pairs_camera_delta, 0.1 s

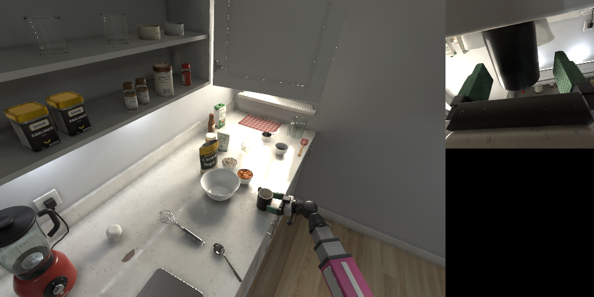R 256 278 1166, -89 -10 45, -43 50 -75, 94. Camera 941, 4 -82 -57

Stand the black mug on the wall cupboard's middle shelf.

position x=-16 y=-3 z=+15 rotation rx=-0.1 ry=+0.1 rz=+0.2
